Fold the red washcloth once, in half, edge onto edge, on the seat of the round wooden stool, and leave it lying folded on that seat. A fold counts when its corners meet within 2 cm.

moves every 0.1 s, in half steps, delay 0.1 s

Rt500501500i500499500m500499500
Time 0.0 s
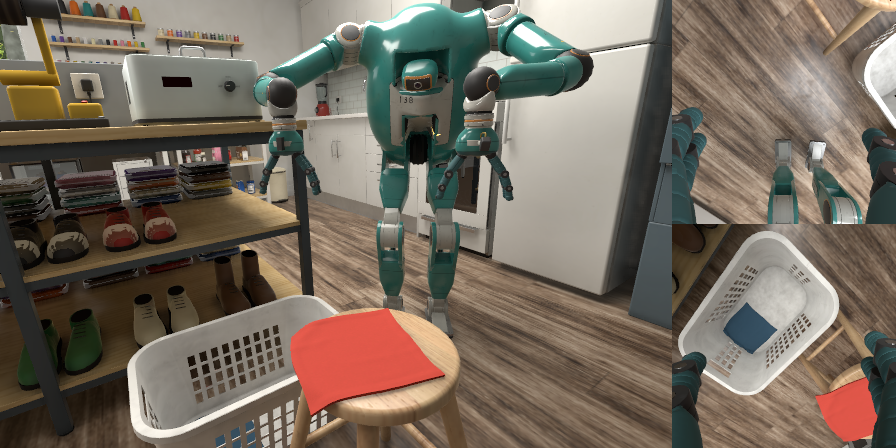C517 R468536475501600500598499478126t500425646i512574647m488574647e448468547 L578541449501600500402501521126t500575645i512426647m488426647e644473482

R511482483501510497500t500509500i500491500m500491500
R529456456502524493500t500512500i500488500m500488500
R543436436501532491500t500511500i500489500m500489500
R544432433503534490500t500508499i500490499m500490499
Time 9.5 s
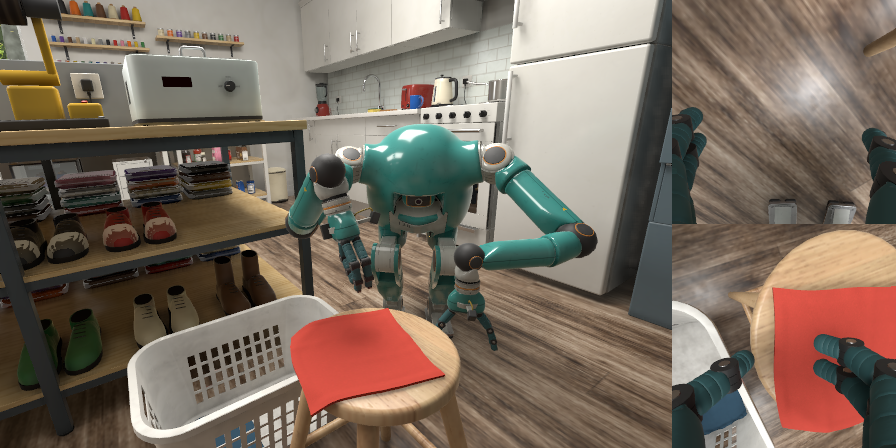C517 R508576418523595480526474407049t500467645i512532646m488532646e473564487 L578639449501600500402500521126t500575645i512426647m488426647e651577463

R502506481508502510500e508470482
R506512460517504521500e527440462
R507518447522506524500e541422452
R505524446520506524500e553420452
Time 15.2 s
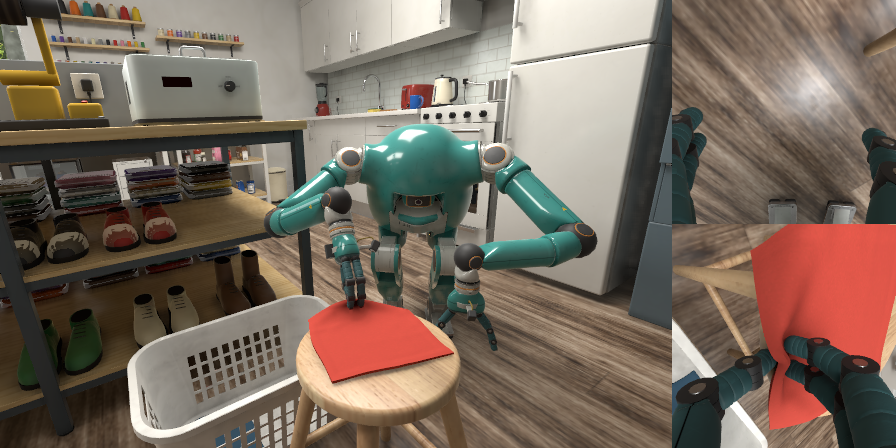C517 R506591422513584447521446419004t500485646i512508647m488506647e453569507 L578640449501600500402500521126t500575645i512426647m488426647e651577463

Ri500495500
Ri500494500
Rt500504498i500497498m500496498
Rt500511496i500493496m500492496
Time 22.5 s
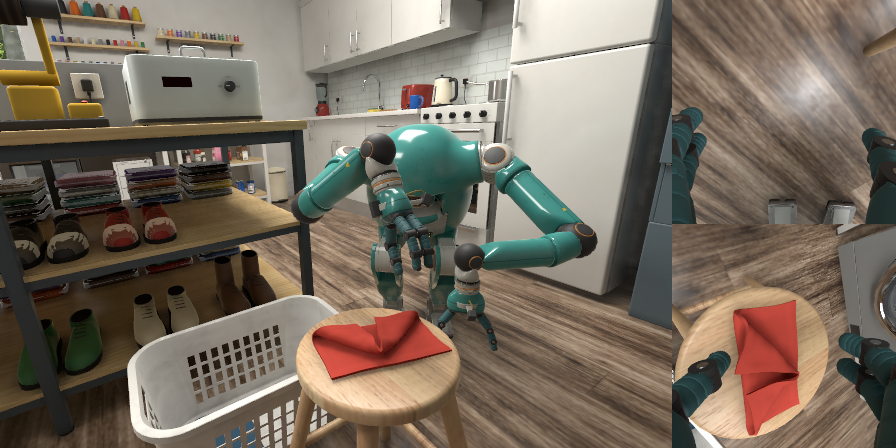C517 R532563405519586452523449417090t500446645i512553647m488553646e478550479 L578640450500600500402500521126t500575645i512426647m488426647e651577463

R515566523478502501500
R510566510488500501500
R507558494
R506542480
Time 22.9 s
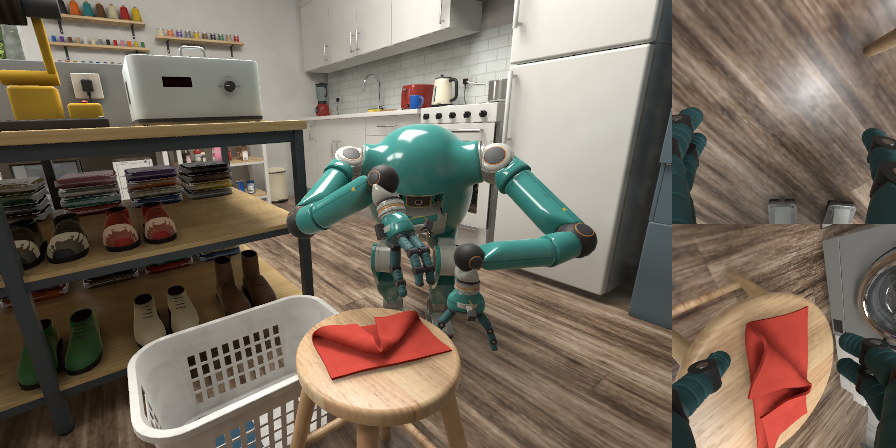C517 R534576408517579441522438425090t500446645i512553647m488553646e473563486 L578640449500600500402500521126t500575645i512426647m488426647e651577463

R506528470
R504510462
R499498457
R493492459
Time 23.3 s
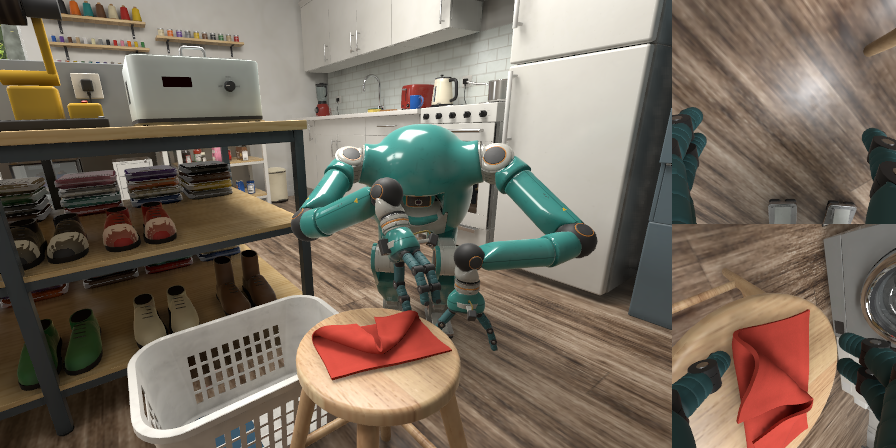C517 R535581401517579441523439424090t500446645i512553647m488553646e476565485 L578640450501600500402500521126t500575645i512426647m488426647e651577463

R491490459
R491486459
R494482460
R496482462
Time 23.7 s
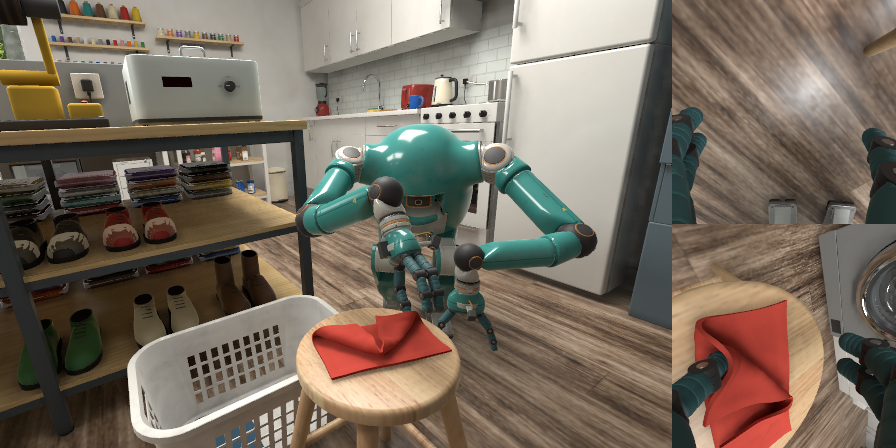C517 R534578392518579441522439424090t500446645i512553647m488553646e480561482 L578640449501600500402500521126t500575645i512426647m488426647e651577463

R502484461
R514490458
R524496460
R536498466
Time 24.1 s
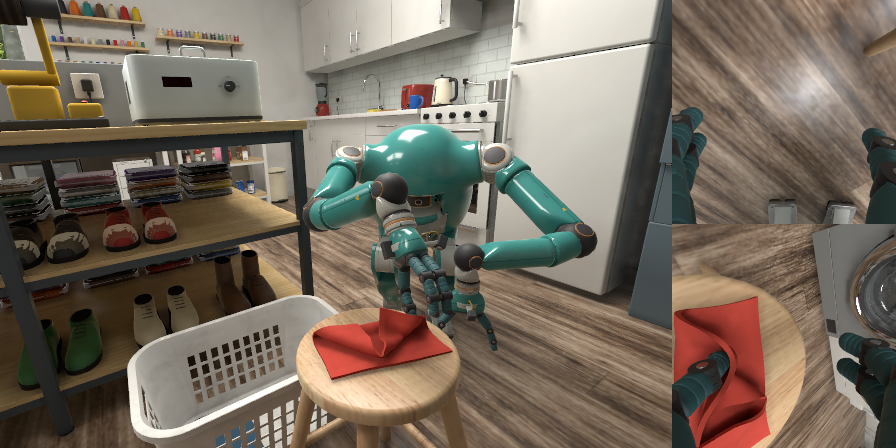C517 R534576384518579441522439424090t500446645i512553647m488553646e486556478 L578640449501600500402500521126t500575645i512426647m488426647e651577463

R539494471
R538478477
R518466490498500500500
R466474515494500499500e455502510
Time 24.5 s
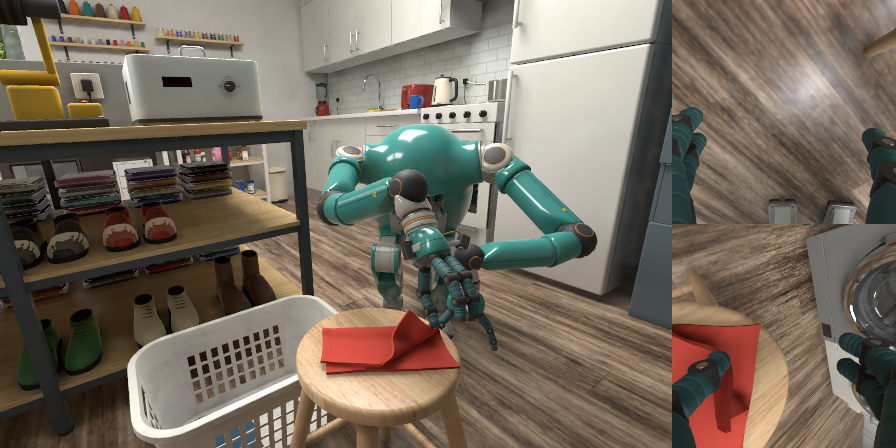C517 R543572378518579441522438424090t500446645i512553647m488553646e496551474 L578640449501600500402500521126t500575645i512426647m488426647e651577463

R418490536491500498500
R397500545489500496500
R399498544489500496500 L500500500
R397500543489500496500
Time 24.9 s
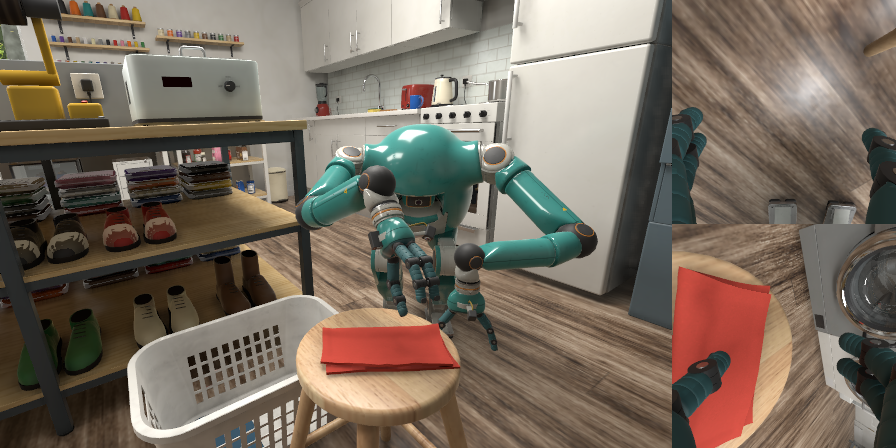C517 R527570385519574436521433429090t500446645i512553647m488553646e481555479 L578640449500600500402500521126t500575645i512426647m488426647e651577463

R396500541491500496500
R396500541491500498500
R400498540489500498500
R404502537489500496500e429506570
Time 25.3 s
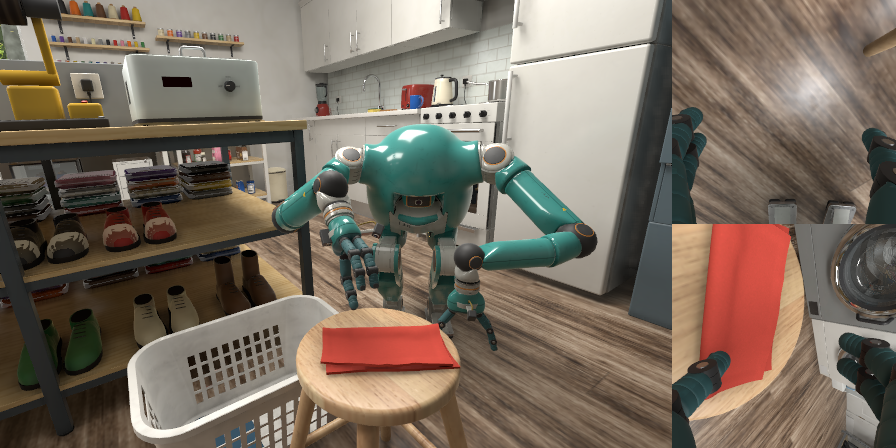C517 R504569393520568430520427435090t500446645i512553647m488553646e462561492 L578640449500600500402500521126t500575645i512426647m488426647e651577463

R418514528491500498500
R453536512
R489552494
R505542476
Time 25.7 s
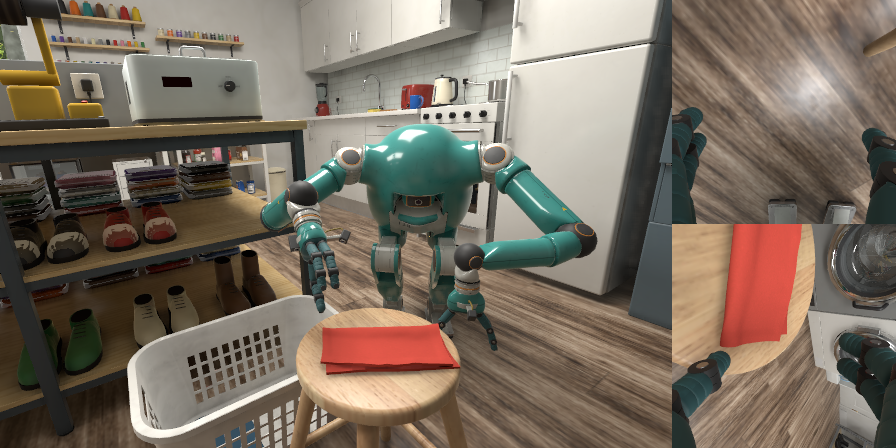C517 R490574398521564426518423438090t500446645i512553647m488553646e451563505 L578640449500600500402500521126t500575645i512426647m488426647e651577463

R509524467 L500500500
R514508462
R518500461500500500500
R525492462
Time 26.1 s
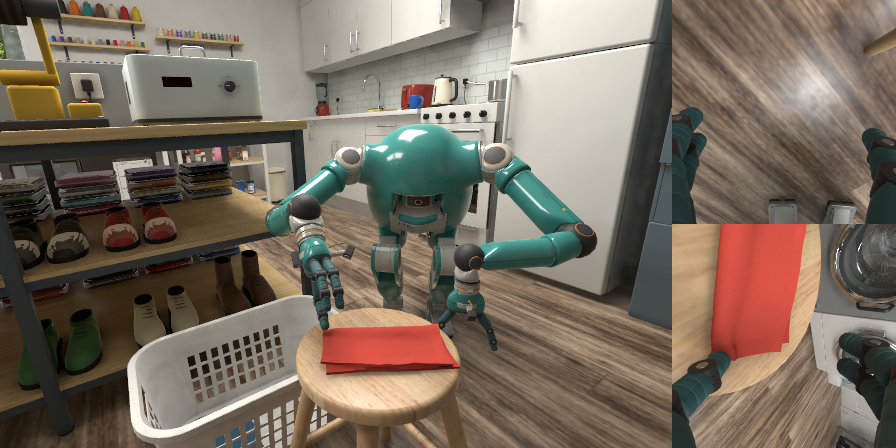C517 R493579391521564427518424438090t500446645i512553647m488553646e455566501 L578640449501600500402500521126t500575645i512426647m488426647e651577463

R529488465
R528484469
R526482470
R524482468
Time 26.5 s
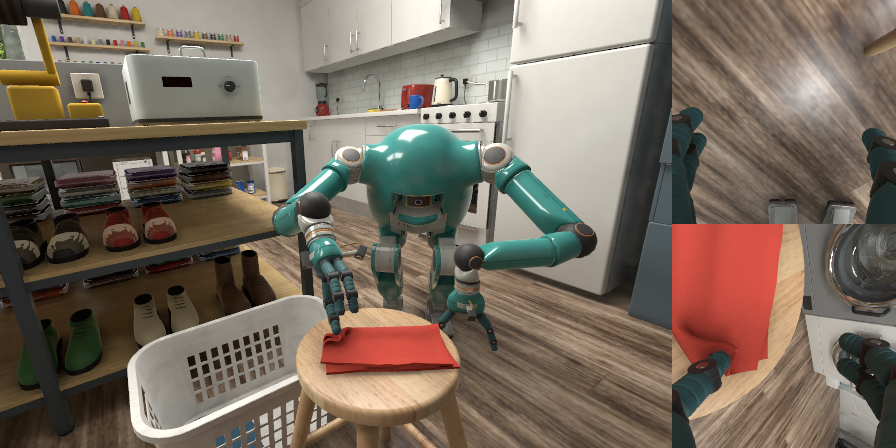C517 R498576384521564427518424438090t500446645i512553647m488553646e462564494 L578640449501600500402500521126t500575645i512426647m488426647e651577463

R519482463
R508488459
R494494454
R481498451
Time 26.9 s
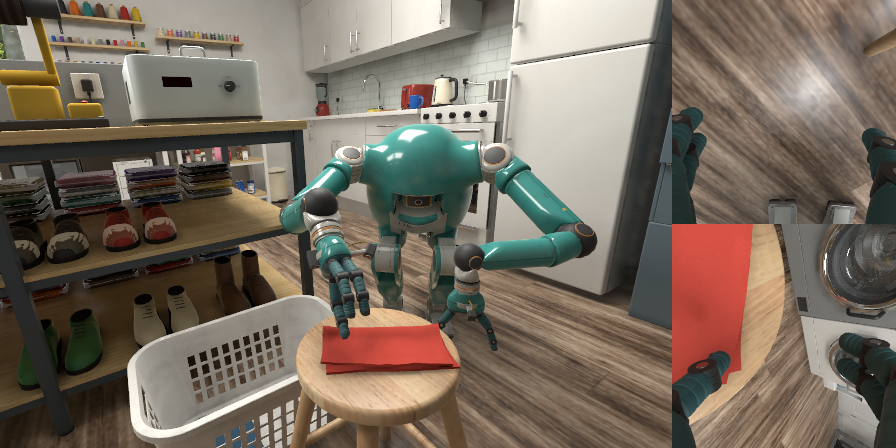C517 R502573375521565427518424438090t500446645i512553647m488553646e469560487 L578640449501600500402500521126t500575645i512426647m488426647e651577463

R477494452
R476476462
R478466472
R487476486
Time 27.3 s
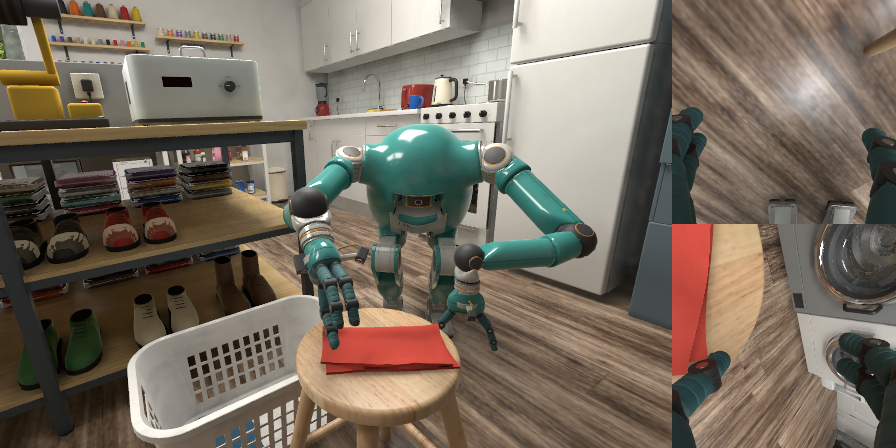C517 R497569366522564427518423438090t500446645i512553647m488553646e475553481 L578640449501600500402500521126t500575645i512426647m488426647e651577463

hold
R500500500
hold
R500494500
R500474498
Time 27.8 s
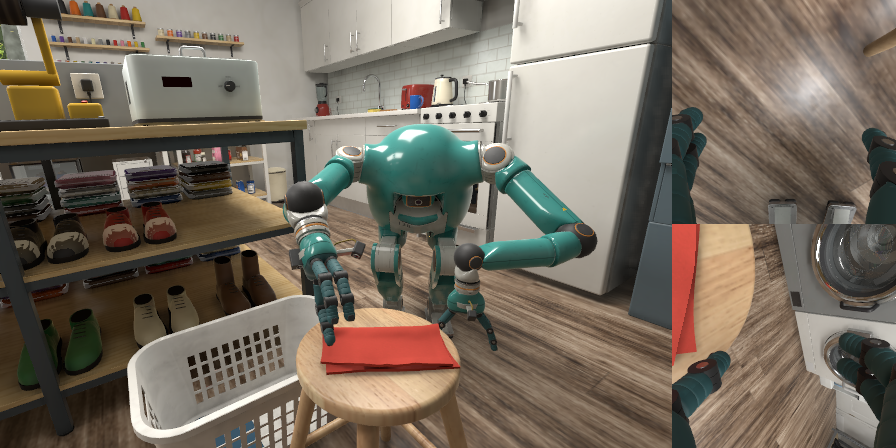C517 R496568365521564426518423438090t500446645i512553647m488553646e476550480 L578640449500600500402500521126t500575645i512426647m488426647e651577463

R502452500
R510436506502500502500
R520436518509500502500
R545442537515500503500
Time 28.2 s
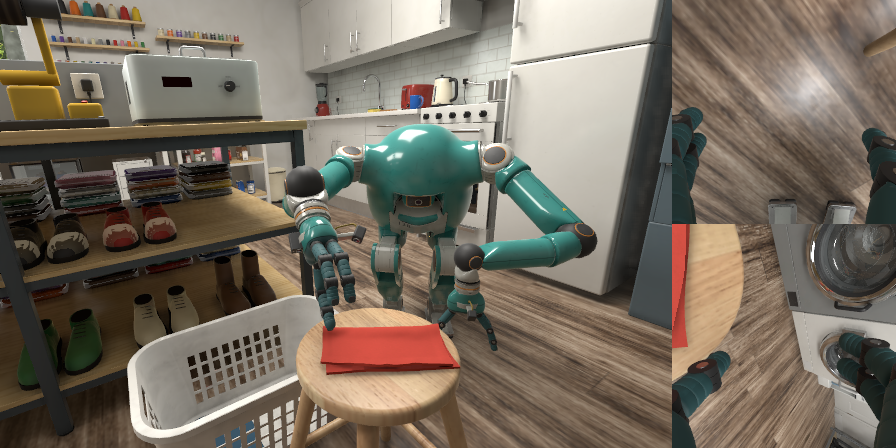C517 R497559365521565427519424438090t500446645i512553647m488553646e477545479 L578640449501600500402500521126t500575645i512426647m488426647e651577463

R565456556522500506500
R575466564526500507500e511470494
R580472567528500508500
R578480569528500508500
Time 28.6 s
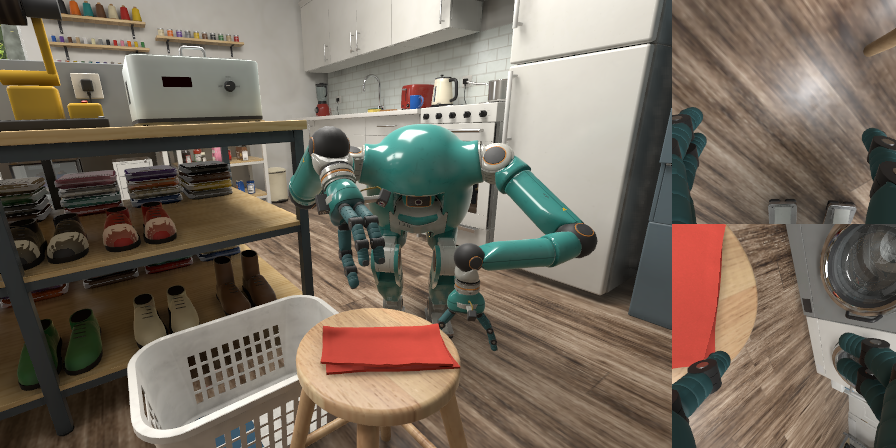C517 R509549376519575437521434428090t500446645i512553647m488553646e478539477 L578640449501600500402500521126t500575645i512426647m488426647e651577463

R580486569528500508500
R580490569528500508500
R572492560526500507500
R542496536
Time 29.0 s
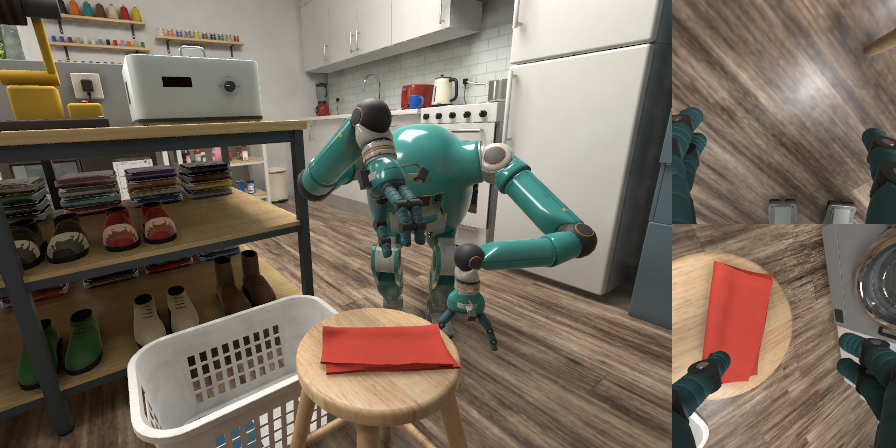C517 R526546391513588454525452416090t500446645i512553647m488553646e486534474 L578640449501600500402500521126t500575645i512426647m488426647e651577463

hold
hold
hold
R478504494505514497500t500509500i500494500m500494500
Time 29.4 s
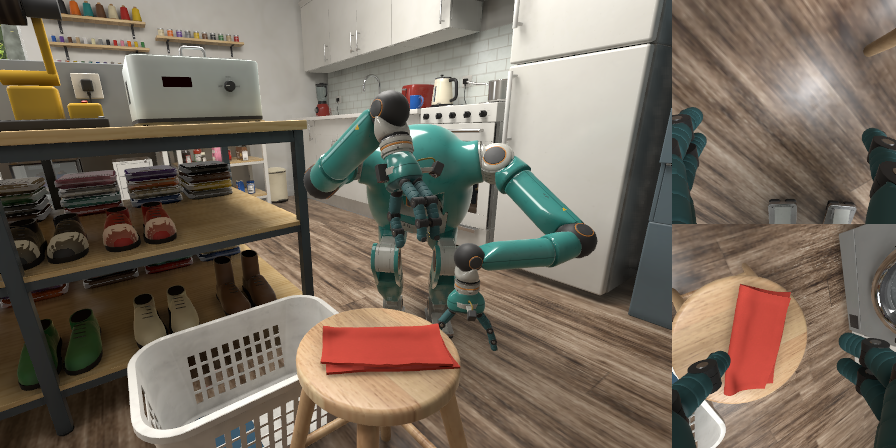C517 R531545396512591459526458413090t500446645i512553647m488553646e489533473 L578640449501600500402500521126t500575645i512426647m488426647e651577463

R457512491511528494500t500516500i500488500m500488500
R447516491512532491500t500514500i500488500m500488500
R447518491512532489500t500507500i500488500m500488500
R451518490510532490500i500488500m500488500
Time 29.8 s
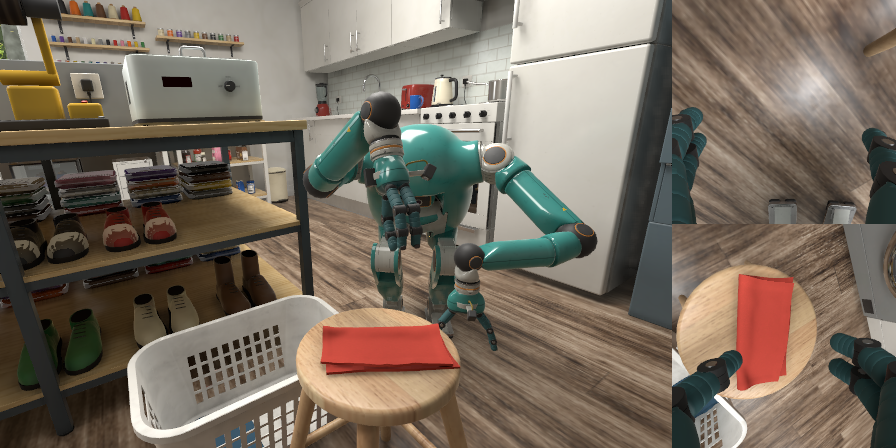C517 R524547395509593464510463408068t500459646i512544647m488544646e488532473 L578640449501600500402500521126t500575645i512426647m488426647e651577463

R453520490508532490500t500501500i500488500m500488500
R453522490508532488500t500508500i500488500m500488500
R453526490508532488500t500512500i500488500m500488500
R457528489508532488500t500512500i500495500m500495500
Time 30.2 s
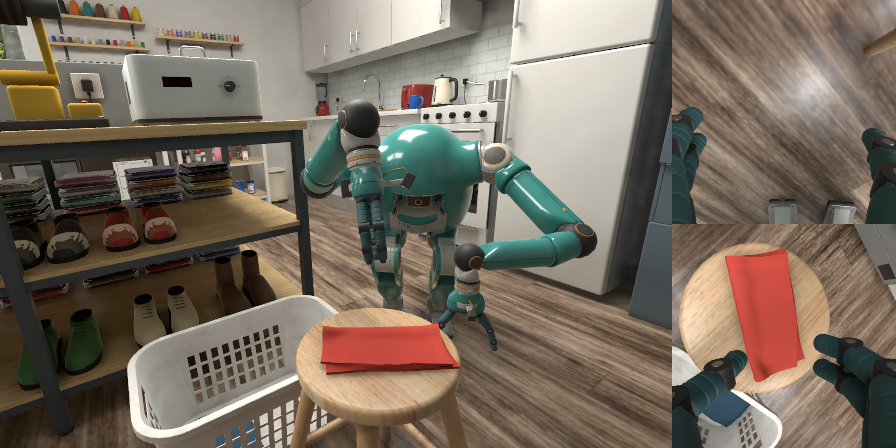C517 R513552393509594468484470406052t500462646i512531647m488531647e486533473 L578640449501600500402500521126t500575645i512426647m488426647e651577463

R458528486505532487500t500511500i500495500m500495500
R460528486503532487500t500503499i500497499
R462530486503532487500t500506498i500492498m500492498
R466534487503532485500t500503500i500498500m500499500
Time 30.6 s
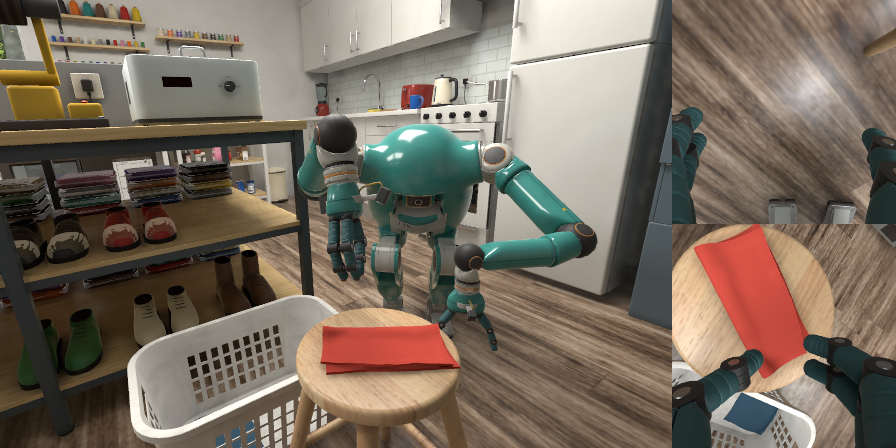C517 R505557390511595470462476410033t500474646i512524647m488524647e485534474 L578640449501600500402500521126t500575645i512426647m488426647e651577463

R466536485501532485500t500508498i500496499m500496499
R468538484501530487500t500500501i500501501m500500501
R472538484501532485500i500502501m500502501
R478542482499532486500
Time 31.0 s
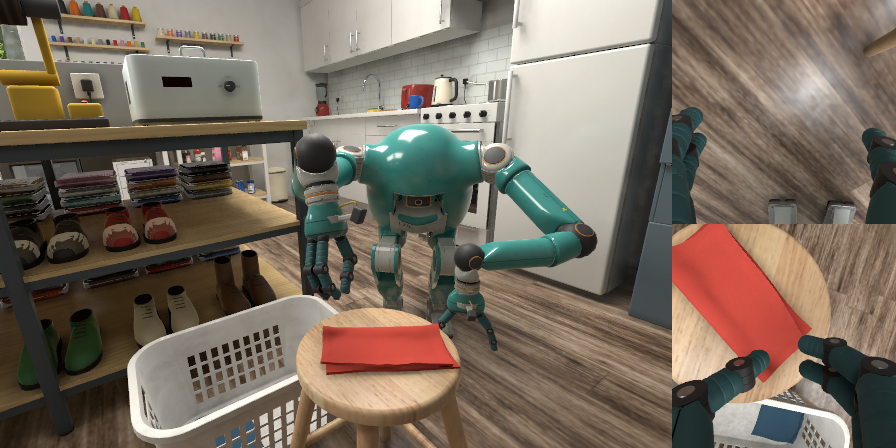C517 R497565387514594469438484423023t500480644i512519646m488520646e483537475 L578640449501600500402500521126t500575645i512426647m488426647e651577463

R480544482497532486500
R485544479495532487500i500501500m500501500
R487546478496530489500
R491546479496528489500
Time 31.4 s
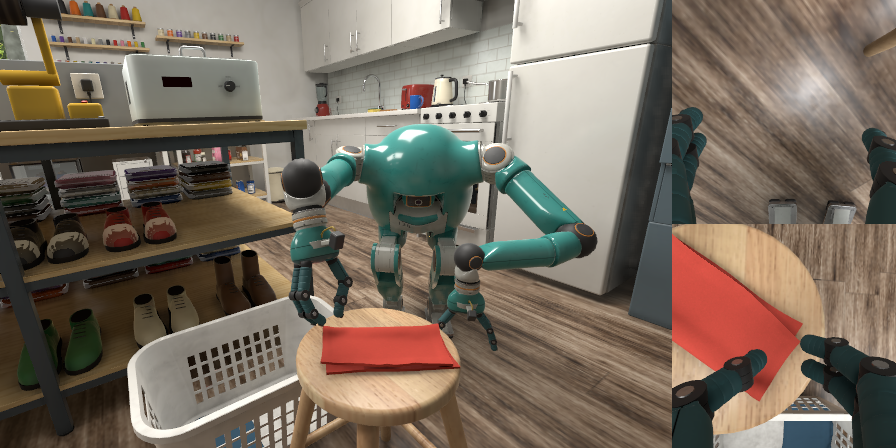C517 R493573383516592466422491439028t500477645i512522647m488522647e483541475 L578640449501600500402500521126t500575645i512426647m488426647e651577463

R496544480496526489500
R498544482496522491500
R501542485497518495500
R502526491497510497500
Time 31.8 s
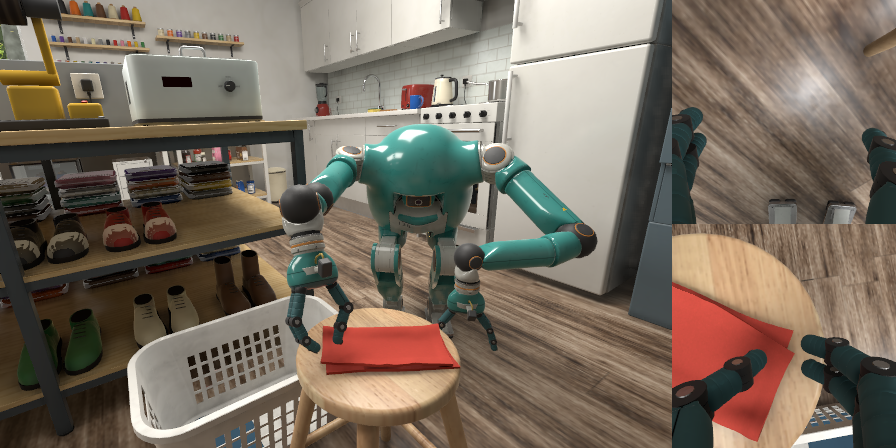C517 R492584378516590459409497458028t500477645i512522647m488522647e484546476 L578640449501600500402500521126t500575645i512426647m488426647e651577463

hold
R500500498
hold
hold
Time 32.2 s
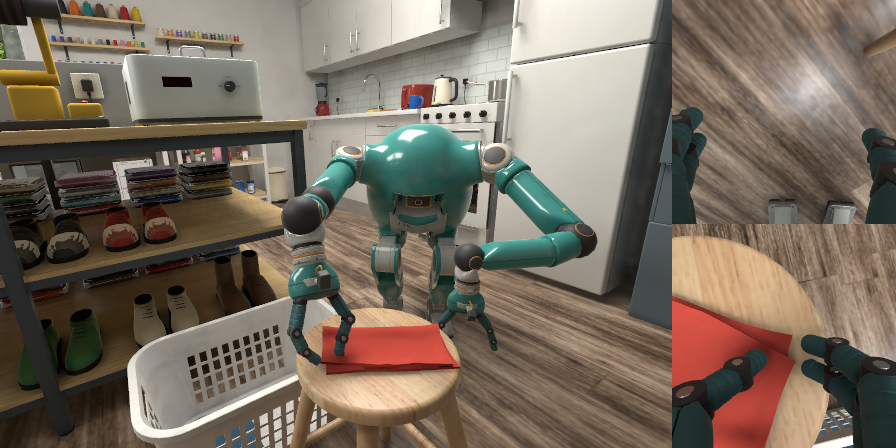C517 R492588377516589458408498462028t500477645i512522647m488522647e485548476 L578640449501600500402500521126t500575645i512426647m488426647e651577463

hold
R495500497502500498500
R492502493503500493500
R495504495
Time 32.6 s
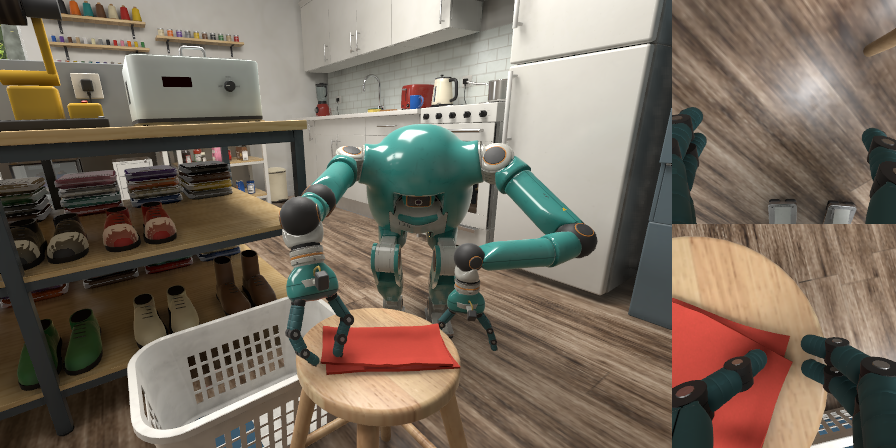C517 R491588376517589458408500462028t500477645i512522647m488522647e486546475 L578640449501600500402500521126t500575645i512426647m488426647e651577463

R500508498
R500510500
R500510500
R500510500
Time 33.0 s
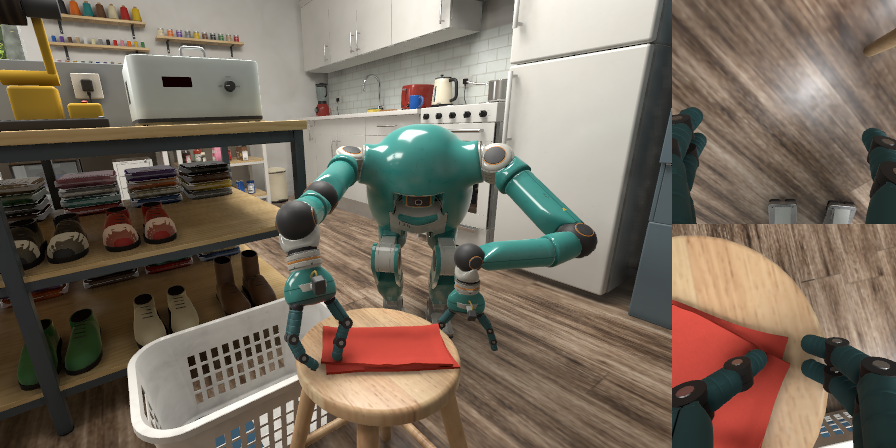C517 R491590376519589459408502462028t500477645i512522647m488522647e487544474 L578640449501600500402500521126t500575645i512426647m488426647e651577463

R500510500
R500500500
hold
hold
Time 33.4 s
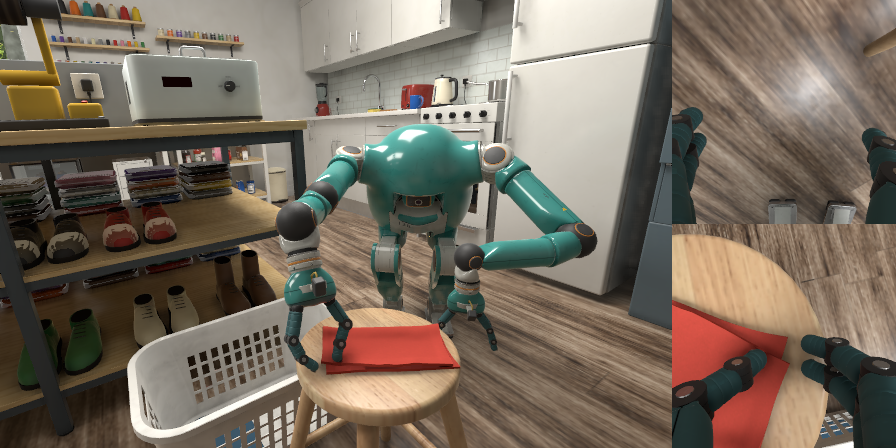C517 R491590376519589458408501462028t500477645i512522647m488522647e487545474 L578640449501600500402500521126t500575645i512426647m488426647e651577463

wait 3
R502502502498502502500t500502500i500497500m500497500
R505502503497502505500t500505500i500495500m500495500
R505502503499500504500i500495500m500495500
R504502501t500505500i500495500m500495500
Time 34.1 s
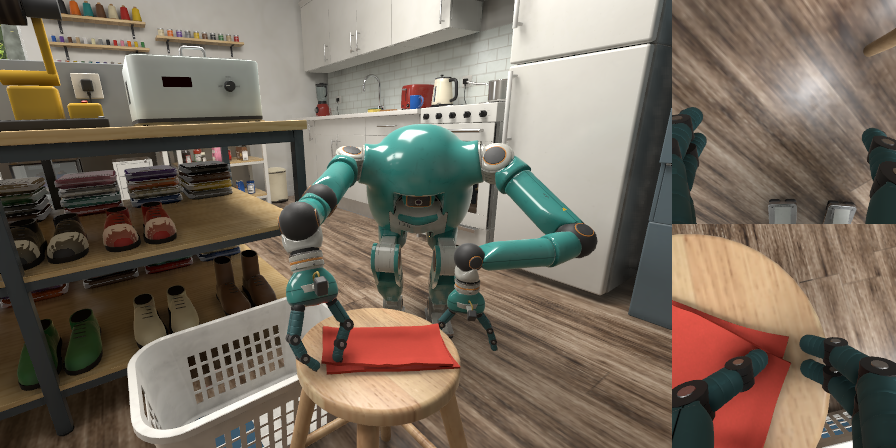C517 R491590376517589457407500463025t500479645i512520647m488520647e486547475 L578640449501600500402500521126t500575645i512426647m488426647e651577463

R506500501499500504500t500505500i500495500m500495500
R507500503497500507500t500505500i500495500m500495500
R505500503496500509500t500505500i500495500m500495500
R507500503494500511500t500505500i500495500m500495500
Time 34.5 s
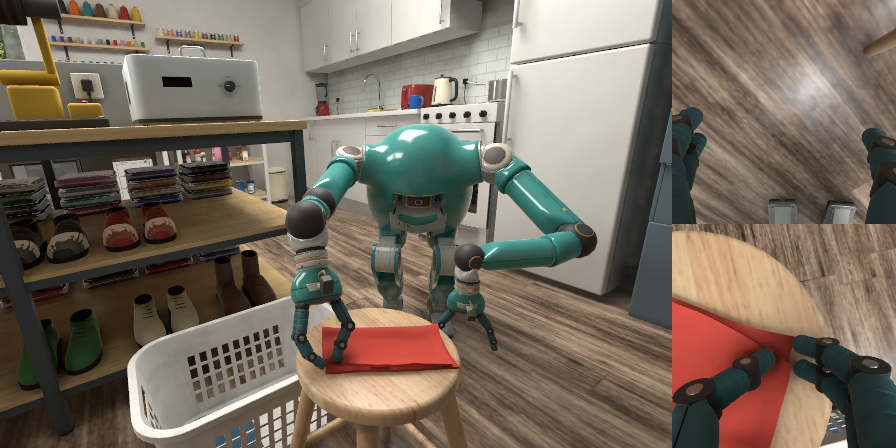C517 R492590377514589457407496462013t500484645i512514647m488515647e485549476 L578640449501600500402500521126t500575645i512426647m488426647e651577463

R509498502493500516500t500505500i500495500m500495500
R509496502492500520500t500505500i500494500m500495500
R507498503491500524500t500505500i500494500m500494500
R509498502489500527500t500505500i500494500m500494500
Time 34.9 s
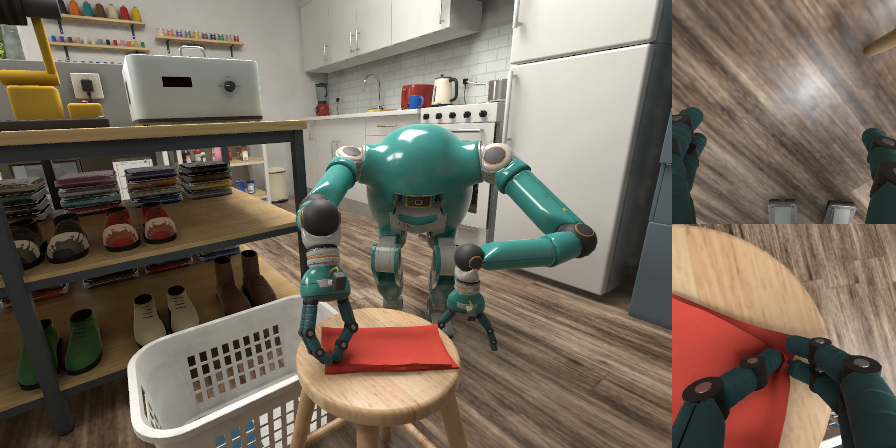C517 R494589377503588452409483463002t500490646i512509647m488510647e484554478 L578640449500600500402500521126t500575645i512426647m488426647e651577463

R507498503492500520500t500505500i500494500m500494500
Rt500506500i500495500m500492499
Rt500505499i500498499m500494498
Rt500509496i500495497m500491496
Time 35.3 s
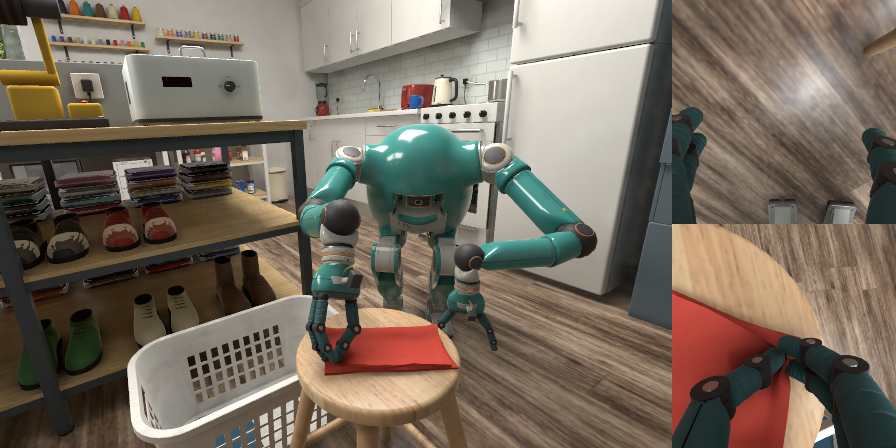C517 R495589377491585448412469464000t500492647i512503647m488508649e483557479 L578640449501600500402500521126t500575645i512426647m488426647e651577463

R500498500t500514493i500490496m500486494
R500490500t500517491i500488494m500483492
R500478498i500489495
R503474495500498500500
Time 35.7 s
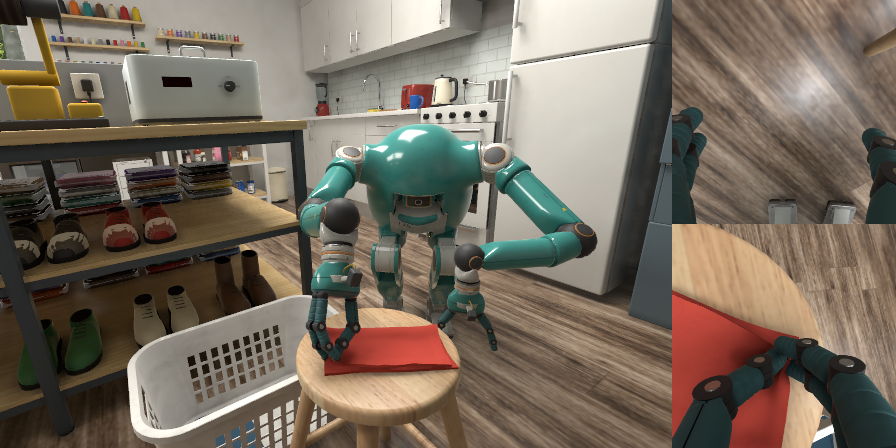C517 R494588377492585448412469464000t500494647i512500646m488507649e483557479 L578640449501600500402500521126t500575645i512426647m488426647e651577463

R504476491500494500500m500484493
R507484484500488500500
R508494480500486500500
R508508482
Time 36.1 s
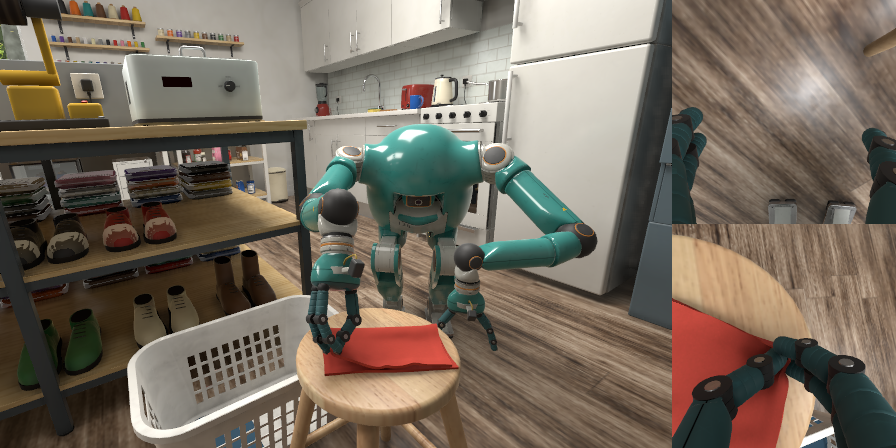C517 R496583375495585447414469459000t500494646i512500646m488507649e484553477 L578640449501600500402500521126t500575645i512426647m488426647e651577463

R507516484500496500500
R504512491
hold
hold
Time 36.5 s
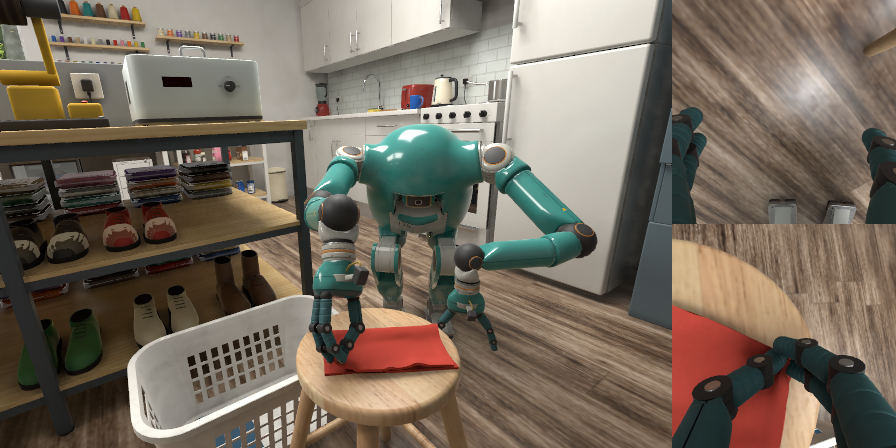C517 R497585372496585447415469456000t500494646i512500646m488507649e488551476 L578640449501600500402500521126t500575645i512426647m488426647e651577463

hold
R500508500
R500512500t500515492i500491496
R500510498t500505496i500501499m500494496
R497504497t500487499i500517501m500512499
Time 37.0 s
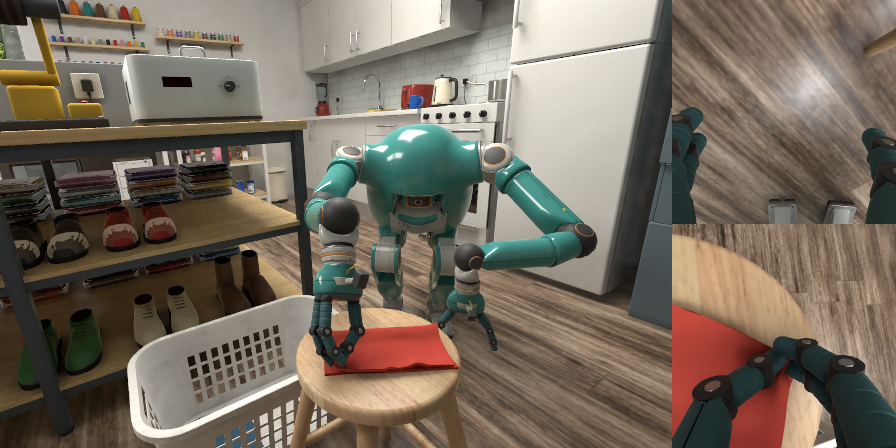C517 R497587372496585447415469457000t500494646i512500646m488507648e488552476 L578640449501600500402500521126t500575645i512426647m488426647e651577463

R497500497t500477499i500530500m500524498
R495498497t500476500i500526501m500525499
R495500497t500480500i500521500m500519499
R496500499t500490500i500511500m500509500
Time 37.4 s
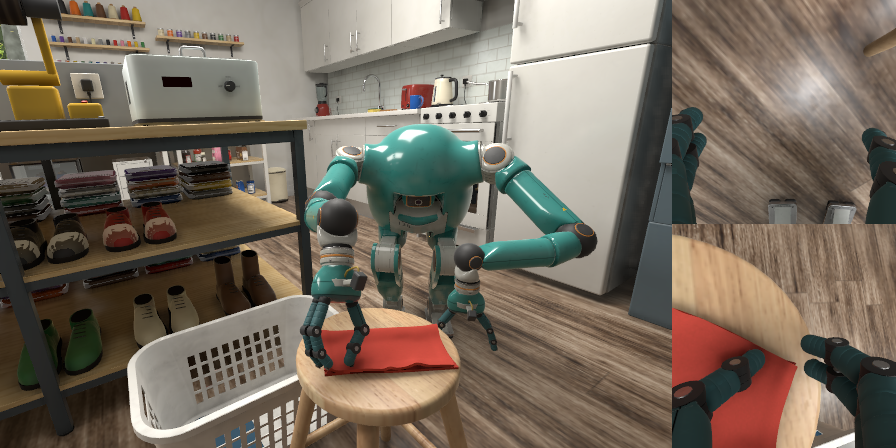C517 R496587371496585447415469457037t500473646i512525647m488528647e488551476 L578640449501600500402500521126t500575645i512426647m488426647e651577463

R496500499
R493498497
R490490494
R489476494t500495500i500505500m500504500
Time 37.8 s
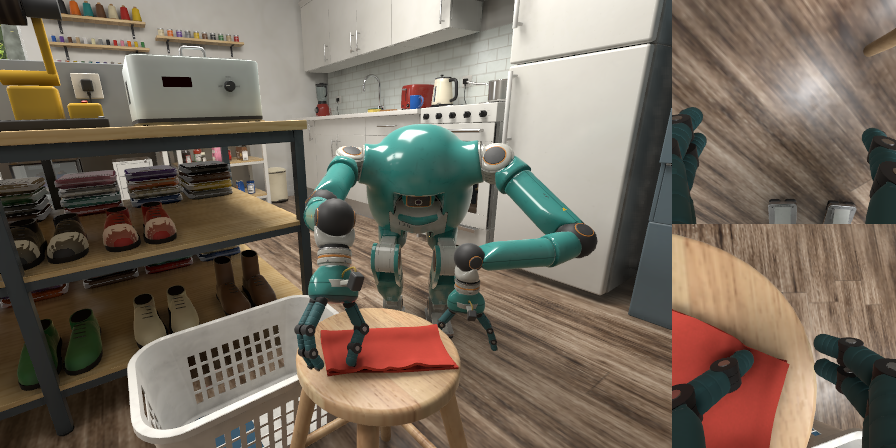C517 R495587371496585447415469456050t500466646i512532647m488533647e488550475 L578640449501600500402500521126t500575645i512426647m488426647e651577463

R491460496t500488500i500513500m500512500
R496450499t500486500i500515500m500514500
R502438502
R507428505500496500500
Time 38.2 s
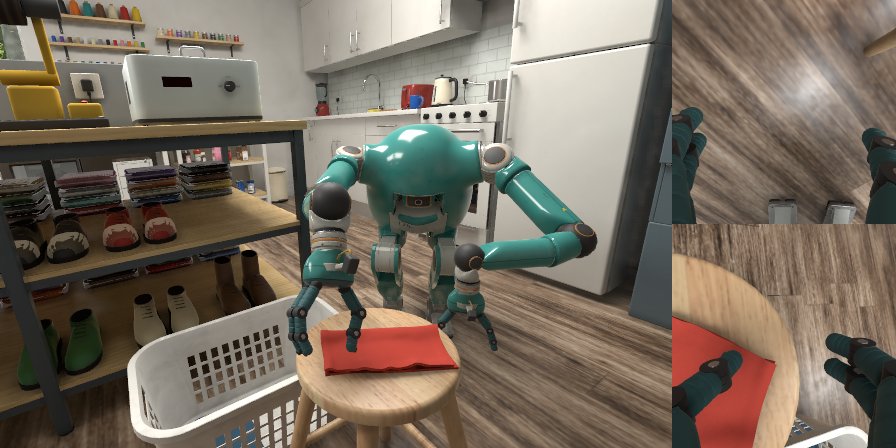C517 R493578370496585447415469456073t500454646i512544647m488544647e489546474 L578640449501600500402500521126t500575645i512426647m488426647e651577463

R521422514502484498500
R536422525503474497500
R543434530506468499500
R548448531508466498500e494474501
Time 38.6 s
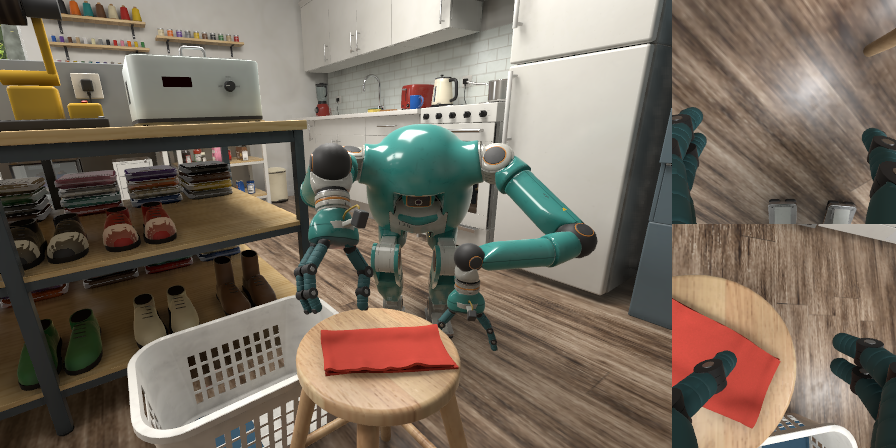C517 R499561374505585448422471445079t500451646i512548647m488547647e487540474 L578640449500600500402500521126t500575645i512426647m488426647e651577463

R550454532507466496500
R548460533505466497500
R548464531506464499500
R550464532508464498500
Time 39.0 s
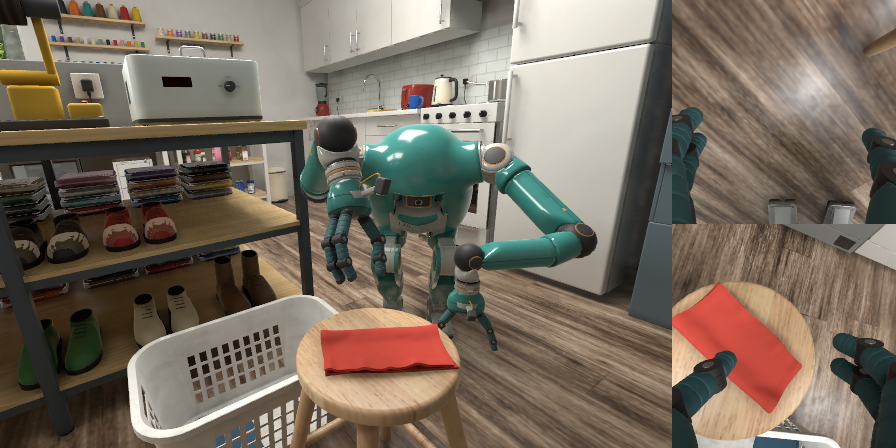C517 R510552381518587455438474425079t500451646i512548647m488547647e486535474 L578640449501600500402500521126t500575645i512426647m488426647e651577463

R550466532508466498500
R545472529506468499500
R528484516504480499500
R511494506502492500500
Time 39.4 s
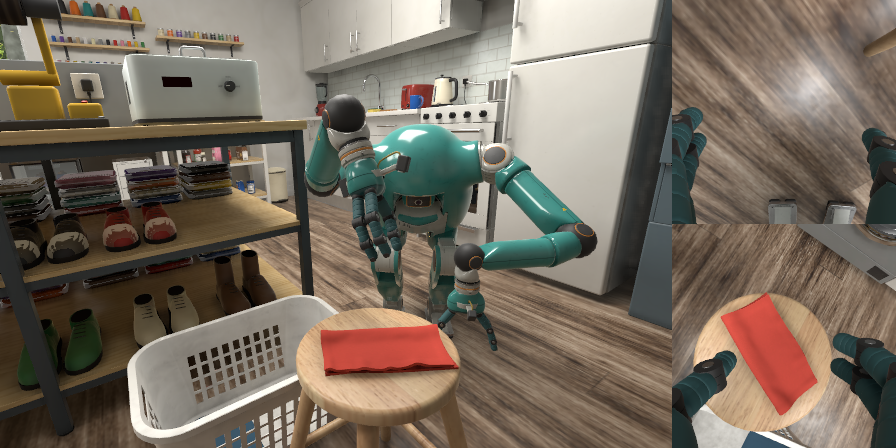C517 R520545388529589465458478412079t500451646i512548647m488547647e489531473 L578640449501600500402500521126t500575645i512426647m488426647e651577463

hold
hold
hold
hold
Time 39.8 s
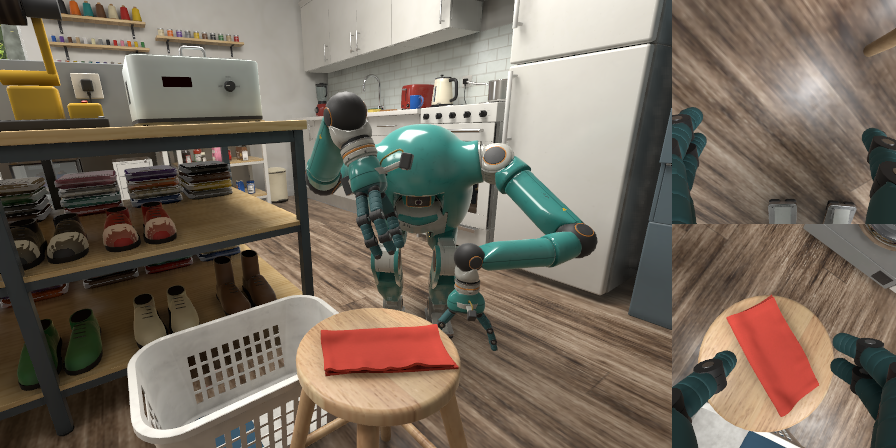C517 R521545388529589466460479411079t500451646i512548647m488547647e490530472 L578640449501600500402500521126t500575645i512426647m488426647e651577463

hold
hold
hold
hold
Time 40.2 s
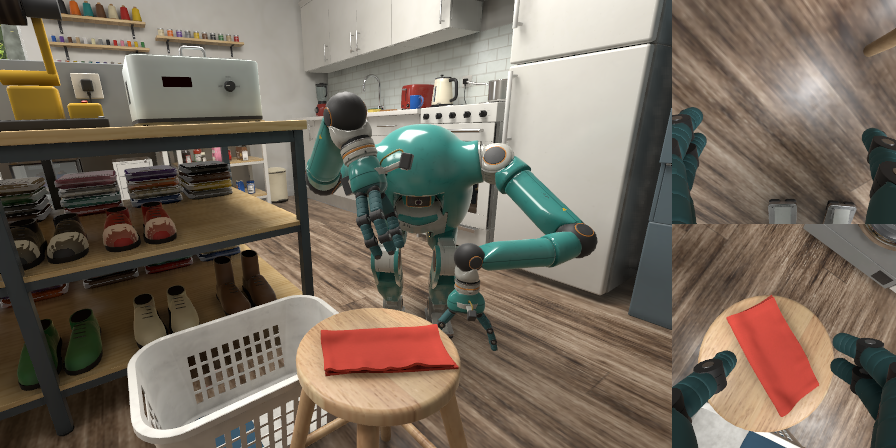C517 R521545388529589466460479411079t500451646i512548647m488547647e490530472 L578640449501600500402500521126t500575645i512426647m488426647e651577463

done
